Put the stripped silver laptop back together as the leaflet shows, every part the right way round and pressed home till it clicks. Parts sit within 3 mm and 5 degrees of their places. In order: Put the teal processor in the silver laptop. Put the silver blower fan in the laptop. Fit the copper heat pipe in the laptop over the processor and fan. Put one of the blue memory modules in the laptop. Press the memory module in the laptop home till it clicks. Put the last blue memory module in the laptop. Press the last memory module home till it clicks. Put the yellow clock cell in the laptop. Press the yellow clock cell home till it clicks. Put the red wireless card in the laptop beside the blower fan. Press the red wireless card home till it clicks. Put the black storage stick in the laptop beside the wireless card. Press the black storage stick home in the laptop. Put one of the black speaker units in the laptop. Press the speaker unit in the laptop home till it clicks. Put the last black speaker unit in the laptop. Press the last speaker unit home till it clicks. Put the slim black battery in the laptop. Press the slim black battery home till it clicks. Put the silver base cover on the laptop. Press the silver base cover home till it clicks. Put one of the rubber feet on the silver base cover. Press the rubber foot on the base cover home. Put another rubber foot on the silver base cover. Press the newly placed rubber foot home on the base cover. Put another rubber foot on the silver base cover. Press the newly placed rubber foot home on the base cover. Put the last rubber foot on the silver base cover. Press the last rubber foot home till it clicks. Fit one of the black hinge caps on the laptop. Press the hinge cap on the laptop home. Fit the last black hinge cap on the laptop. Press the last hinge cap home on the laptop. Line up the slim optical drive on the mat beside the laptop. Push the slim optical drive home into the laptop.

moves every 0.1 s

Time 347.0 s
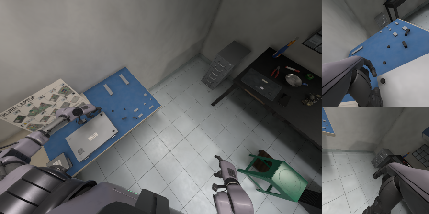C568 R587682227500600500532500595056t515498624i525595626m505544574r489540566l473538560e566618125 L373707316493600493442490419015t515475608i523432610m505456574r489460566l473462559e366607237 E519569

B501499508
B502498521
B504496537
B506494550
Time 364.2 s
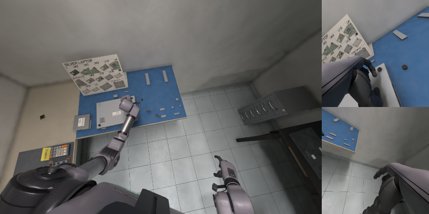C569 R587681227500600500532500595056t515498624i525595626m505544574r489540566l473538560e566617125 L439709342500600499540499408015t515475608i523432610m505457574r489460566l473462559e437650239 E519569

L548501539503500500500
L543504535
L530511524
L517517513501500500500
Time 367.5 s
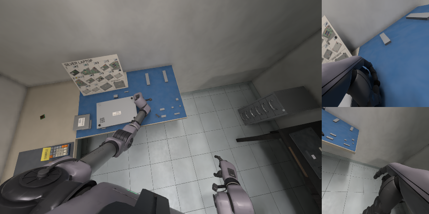C569 R587681227500600500532500595056t515498624i525595626m505544574r489540566l473538560e567617125 L459725357499600502539503408004t515469608i522443610m505457571r489460563l473462556e454642261 E519569

L500495500m500500497l500500498
L500491500m500500497r500500497l500500498
L500486500
L500483500m500500497r500499497l500499498
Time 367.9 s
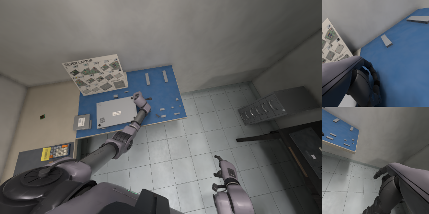C569 R587681227500600500532500595056t515498624i525595626m505544574r489540566l473538560e567617125 L459721357499600503539503408004t515469609i522443610m505457567r489460559l473462554e453643259 E519569

L500483500
L500488500
Lm500499498r500499499l500499498
hold
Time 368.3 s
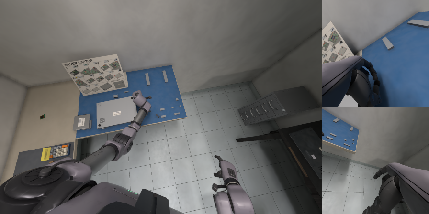C569 R587681227500600500532500595056t515498624i525595626m505544574r489540566l473538560e567617125 L459717357499600502539503408004t515469609i522443610m505456564r488458557l472461551e453644257 E519569

hold
L496490499m500499499r500499499l500499500
L490480498
L475480496
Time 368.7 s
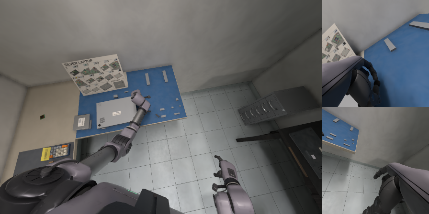C569 R587681227500600500532500595056t515498624i525595626m505544574r489540566l473538560e567617125 L456712356499600503539503408005t515469609i522443610m505455562r488457556l472460551e452645255 E519569

L460488494500499500500
L446496492
L439499490
L437500490
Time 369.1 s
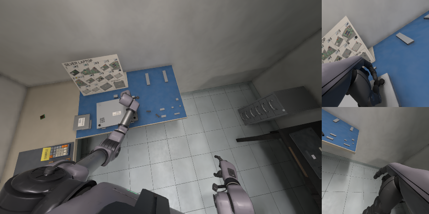C569 R587681227500600500532500595056t515498624i525595626m505544574r489540566l473538560e567617125 L434710353499600503540503408005t515469609i522443610m505455562r488457556l472460551e437648250 E519569

L436500490499499500500
L436499490
L436499490
L435500490
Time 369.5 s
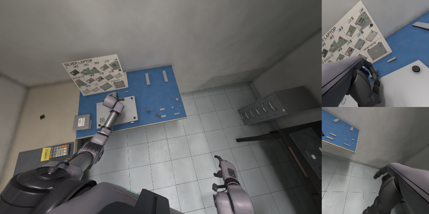C569 R587681227500600500532500595056t515498624i525595626m505544574r489540566l473538560e567617125 L411710349499600502541502409005t515469609i522443610m505455562r488457556l472460551e417645246 E519569

L436500490500499500500
L436499490
L436500490
L438501490
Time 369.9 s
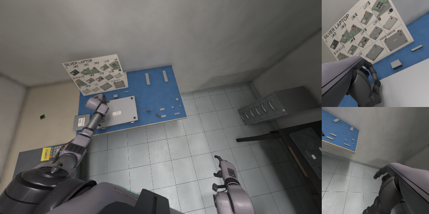C569 R587681227500600500532500595056t515498624i525595626m505544574r489540566l473538560e567617125 L381710344500600502541502409005t515469609i522443610m505455562r488457556l472460551e398638244 E519569

L444502491
L459507493500499500500
L474512495
L490510498
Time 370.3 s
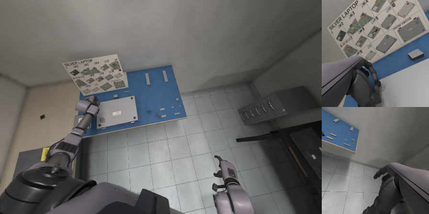C569 R587681227500600500532500595056t515498624i525595626m505544574r489540566l473538560e567617125 L366712342500600502542501409005t515469609i522443610m505455562r488457556l472460551e392633245 E519569

L497505499
hold
hold
L500506501
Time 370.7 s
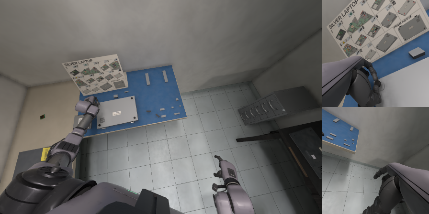C569 R587681227500600500532500595056t515498624i525595626m505544574r489540566l473538560e567617125 L365714342500600502542502409005t515469609i522443610m505455562r488457556l472460551e392633246 E519569

L499512501
L500512500
L500508500
L499506500
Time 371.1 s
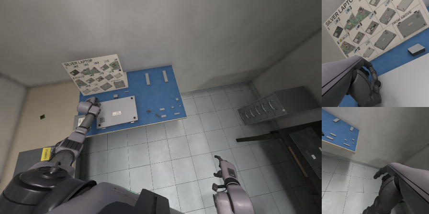C569 R587681227500600500532500595056t515498624i525595626m505544574r489540566l473538560e566617125 L365718342500600502542502409005t515469609i522444610m505455562r488457556l472460551e395634248 E519569

L500505500
hold
L500504499499500500500
hold
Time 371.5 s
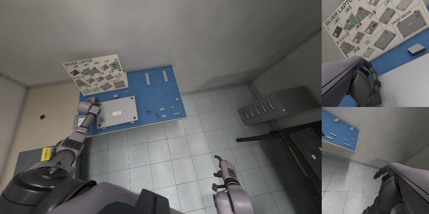C569 R587681227500600500532500595056t515498624i525595626m505544574r489540566l473538560e566617125 L365718342500600501542501409006t515470608i522444609m505455562r488457556l472460551e396635249 E519569

hold
Lt502493498i500504498
Lt501498499i500501499
Lt500501500i500499500
